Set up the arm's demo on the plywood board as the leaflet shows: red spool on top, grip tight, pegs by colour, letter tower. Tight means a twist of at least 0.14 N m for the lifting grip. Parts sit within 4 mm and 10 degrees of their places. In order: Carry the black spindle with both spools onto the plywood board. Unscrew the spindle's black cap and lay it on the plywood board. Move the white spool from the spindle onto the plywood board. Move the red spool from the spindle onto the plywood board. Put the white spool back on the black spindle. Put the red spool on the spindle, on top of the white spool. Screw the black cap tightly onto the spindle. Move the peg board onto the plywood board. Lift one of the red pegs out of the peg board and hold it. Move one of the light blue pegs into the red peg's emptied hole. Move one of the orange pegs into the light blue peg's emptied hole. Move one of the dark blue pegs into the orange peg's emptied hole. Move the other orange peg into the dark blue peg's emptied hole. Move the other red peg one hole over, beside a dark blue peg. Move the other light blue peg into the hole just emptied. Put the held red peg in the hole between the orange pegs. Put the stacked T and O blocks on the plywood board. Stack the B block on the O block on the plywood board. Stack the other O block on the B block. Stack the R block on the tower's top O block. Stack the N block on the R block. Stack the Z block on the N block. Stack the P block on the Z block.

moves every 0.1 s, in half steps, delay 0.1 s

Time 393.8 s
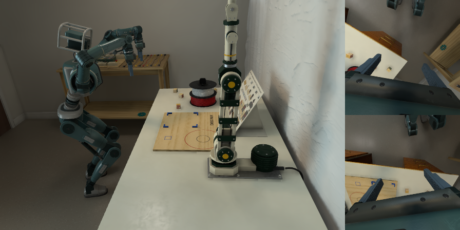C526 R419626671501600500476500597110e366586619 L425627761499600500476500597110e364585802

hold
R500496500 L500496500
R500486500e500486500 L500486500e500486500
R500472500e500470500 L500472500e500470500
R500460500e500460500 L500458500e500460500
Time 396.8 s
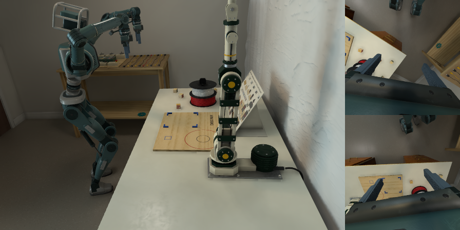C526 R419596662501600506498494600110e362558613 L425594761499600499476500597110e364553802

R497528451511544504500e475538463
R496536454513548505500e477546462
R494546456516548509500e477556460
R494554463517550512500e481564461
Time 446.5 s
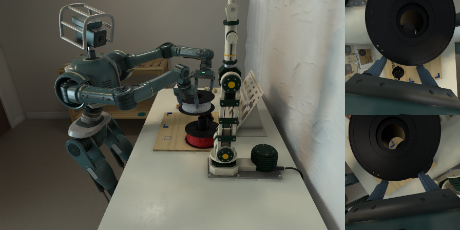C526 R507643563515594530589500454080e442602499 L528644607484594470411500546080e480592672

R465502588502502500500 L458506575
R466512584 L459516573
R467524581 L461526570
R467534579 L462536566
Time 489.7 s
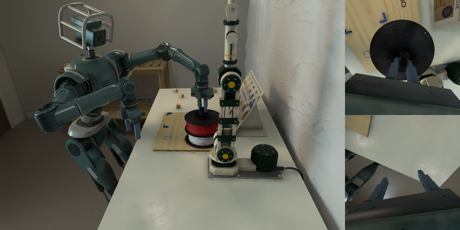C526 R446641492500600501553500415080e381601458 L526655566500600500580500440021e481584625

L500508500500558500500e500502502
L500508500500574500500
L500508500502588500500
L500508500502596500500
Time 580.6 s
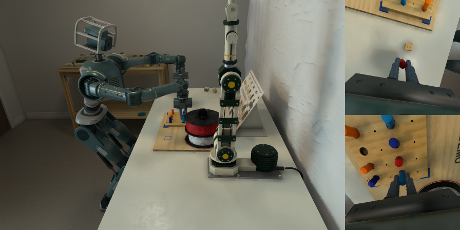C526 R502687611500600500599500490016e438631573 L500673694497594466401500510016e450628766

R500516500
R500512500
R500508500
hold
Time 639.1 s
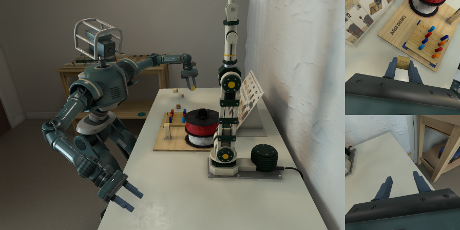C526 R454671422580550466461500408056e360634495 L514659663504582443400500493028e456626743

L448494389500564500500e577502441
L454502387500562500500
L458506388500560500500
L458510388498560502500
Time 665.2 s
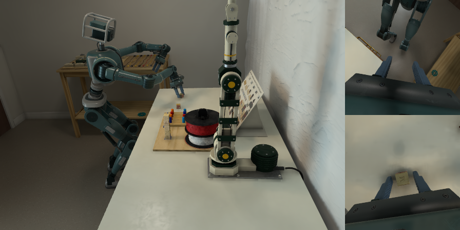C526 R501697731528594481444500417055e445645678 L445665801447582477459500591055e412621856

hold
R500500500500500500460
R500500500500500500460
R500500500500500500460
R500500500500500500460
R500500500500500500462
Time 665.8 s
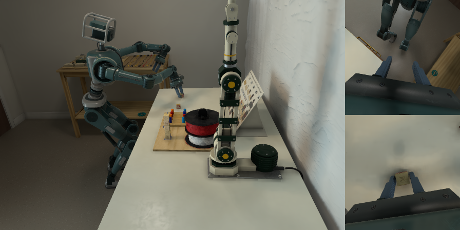C526 R501697731528594481444500417029e445645678 L445665801447582477459500591055e412621856

hold
R500496500
R500478500
R499458496
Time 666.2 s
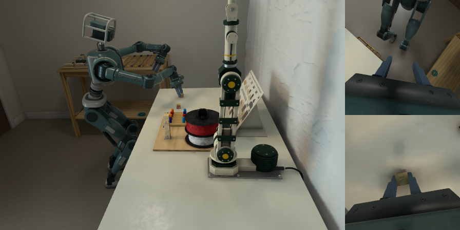C526 R501695731528594481444500417028e446644678 L445665801447582477459500591055e412621856

R494452473500498500500
R489456443500496500500
R485466415500492500500
R481472398500490500500
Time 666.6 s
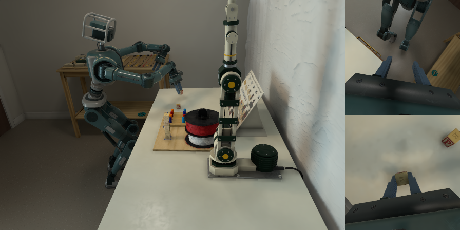C526 R499685719530594482447501415028e444641666 L445665801447582477459500591055e412621856

R479474390500490502500
R477474390500492502500
R477474390498492502500
R479476390498490500500
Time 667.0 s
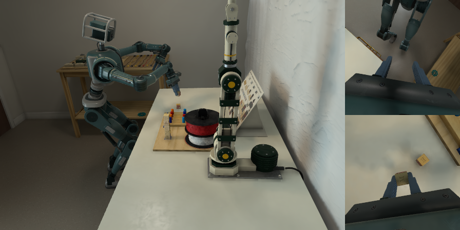C526 R493678692531594485454500411028e433637644 L445665801447582477459500591055e412621856

R479476390500490500500
R478474392500490502500
R479474392500490502500
R479474390500492500500
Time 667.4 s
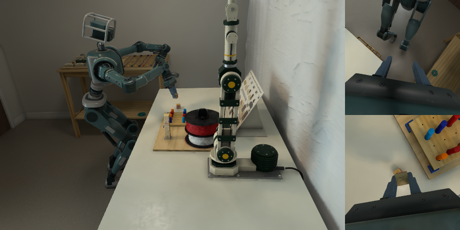C526 R489673671532594487461501408028e417633628 L445665801447582477459500591055e412621856

R477474390500492500500
R477474390500490500500
R479474392498490502500
R479474392498490502500
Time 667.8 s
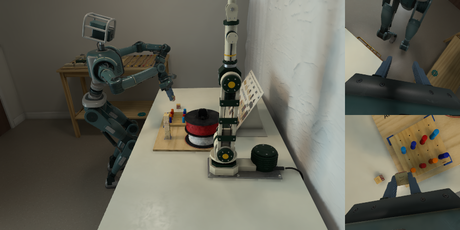C526 R484668646532594489468500405028e401629619 L445665801447582477459500591055e412621856

R479474390500490500500
R477474390500492500500
R477474390500492500500
R478474392500490500500
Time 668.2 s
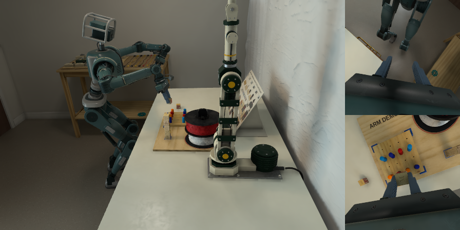C526 R479662622533594491474500403028e389625615 L445665801447582477459500591055e412621856

R479474390500490500500
R479474392500490500500
R479474390500490500500
R478472392498490500500
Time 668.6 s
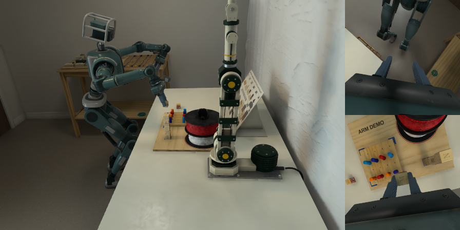C526 R474655594534594495483501402028e385623614 L445665801447582477459500591055e412621856

R480474396498490500500
R482478402498492500500
R486490427498494500500
R492502455498496500500
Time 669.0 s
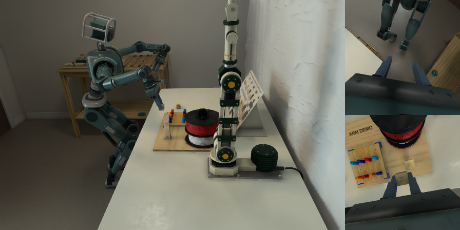C526 R470651577534594496488501401028e390624615 L445665801447582477459500591055e412621856

R498506480
R499502494
R500500500
hold
R504500501
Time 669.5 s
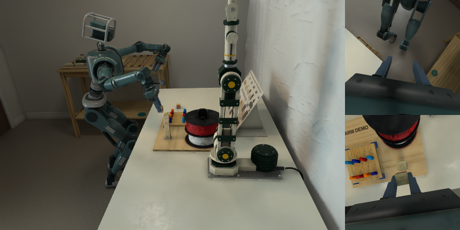C526 R470652574534594496489500401028e392624615 L445665801447582477459500591055e412621856

R516504498
R530506495
R534508494e544496515
R530510495500502500500e536492514 Le500496498
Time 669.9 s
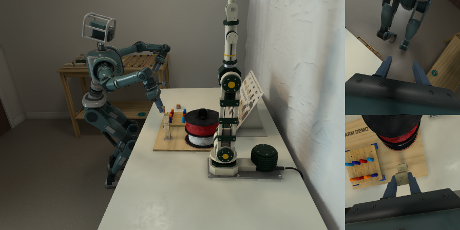C526 R474653574534594496489500401028e399624618 L445665801447582477459500591055e412620856

R518514496
R507516496
R502514500
R500510500
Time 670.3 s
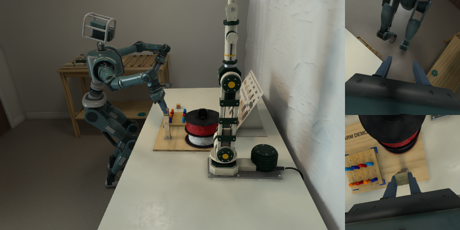C526 R477656573534594496488500401028e401624618 L445665801447582477459500591055e412620856

hold
hold
R498506500500500502528
hold
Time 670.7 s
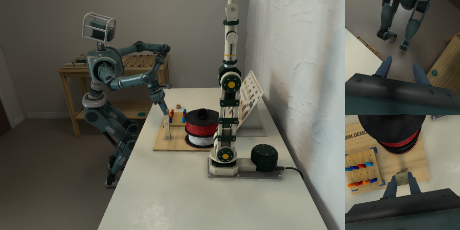C526 R478657573535594496488500401028e400624618 L445665801447582477459500591055e412620856

hold
hold
R500498500
hold
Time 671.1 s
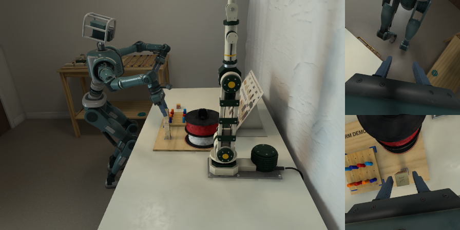C526 R477657573534594496488500401056e401625618 L445665801447582477459500591055e412620856

R500496500
R500480500
R500464500
R502454500
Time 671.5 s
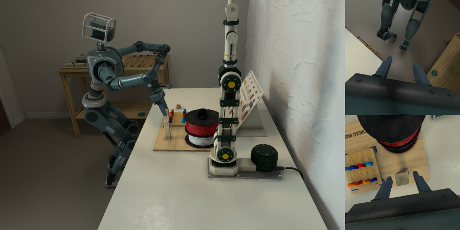C526 R477653573534594496488500401056e402623619 L445665801447582477459500591055e412620856

R500452500500502500500
R496458499500508500500
R491468496500518500500
R488480494500540500500
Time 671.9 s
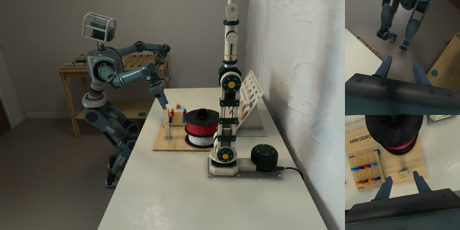C526 R476644573534594494481501402056e404620620 L445665801447582477459500591055e412620856

R486490493498558500500
R484498491498566500500
R482500492500568500500
R480500492500568500500
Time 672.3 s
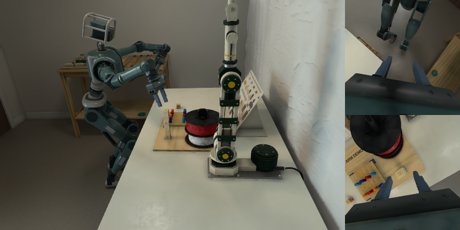C526 R473643571527594479438500421056e400622618 L445665801447582477459500591055e412620856

R478500493500568500500
R476500495500568500500
R476500495500568500500
R476500495500568500500
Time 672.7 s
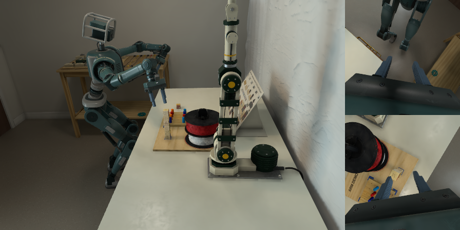C526 R468643570515594470410500456056e400622618 L445665801447582477459500591055e412620856

R476500495500568500500
R479500499498562502500
R484500500498552502500
R487500499500538500500
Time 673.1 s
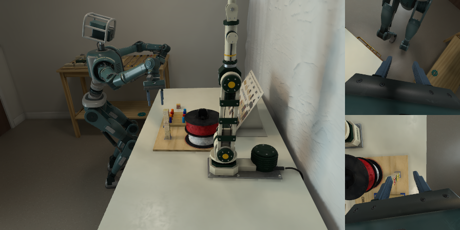C526 R463643569497594466400500508056e405622620 L445665801447582477459500591055e412620856

R491500498500524500500
hold
R500500502500502500500
R498500500
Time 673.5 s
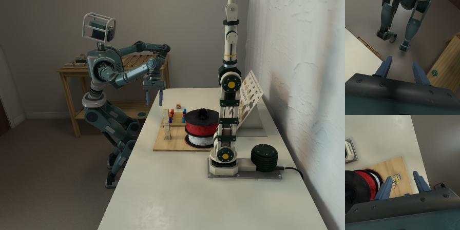C526 R462643569493594467402500519056e406621621 L445665801447582477459500591055e412620856

hold
B500500501
B503504508
B509511522
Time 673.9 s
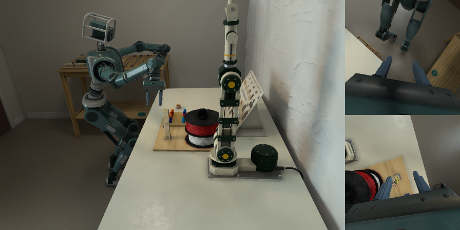C526 R464643570494594467402500518056e407621622 L445664802447582476459500591055e411620857

B515519538
B519526551
B522530560
B524532565
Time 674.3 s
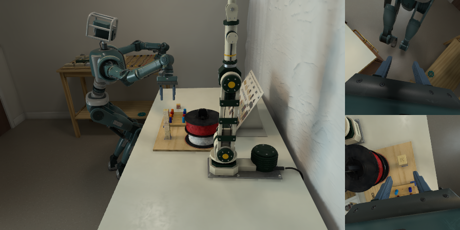C526 R494643600499594466400500504056e431621643 L442665828451582469446500584055e400620876

B524532565
B523531561
B520527553
B515520541
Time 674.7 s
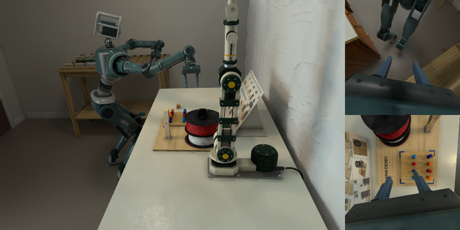C526 R524643641504594466401500487056e456621676 L433665856458582461432500574055e382620899

B509512527
B505506513
B506502510
B514503520
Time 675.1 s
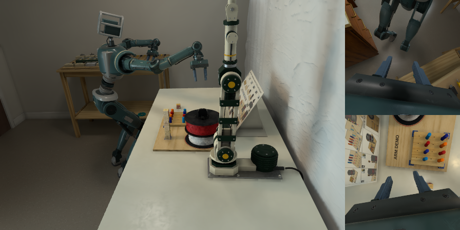C526 R534643659507594467402500480056e463621686 L428665867461582458427500568055e376620904

B524506537
R504498507 B534510551
B541512562
B544513567
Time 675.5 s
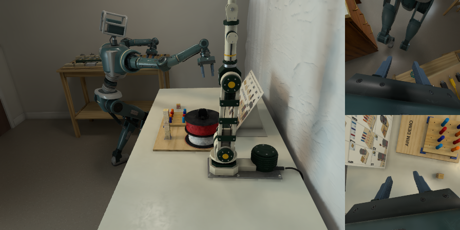C526 R556643690511594468405500467056e485621712 L425664883466582454419500559055e367620916

B543513566
B540512562
B535510554
B527508542
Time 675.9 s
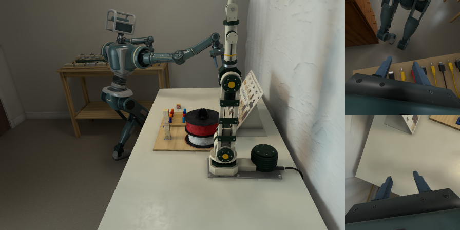C526 R582643745517594471414500449056e507621751 L416665908476582447409500542055e353620928

B518505527
B507502511
hold
hold
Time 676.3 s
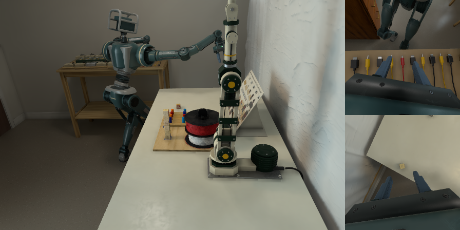C526 R588643764519594472417500444056e512621762 L411665916480582446406500535055e349620931

hold
hold
hold
hold
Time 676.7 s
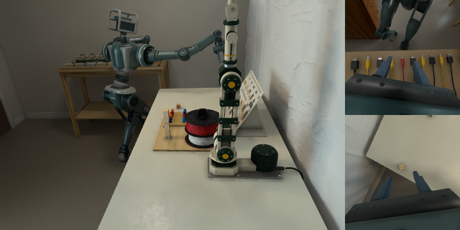C526 R588643764519594472417500444056e511621761 L411665916479582446407500536055e349620931

R503520497
R507542496
R511570493
R515590493
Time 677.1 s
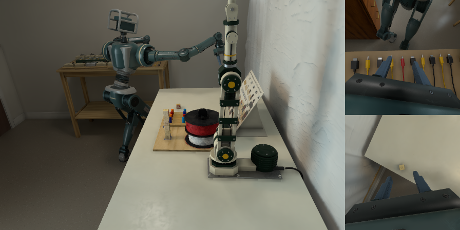C526 R589652763519594472417500444056e511624759 L411665916479582446407500536055e349620931

R518604488
R518608488
R516600490
R515586493
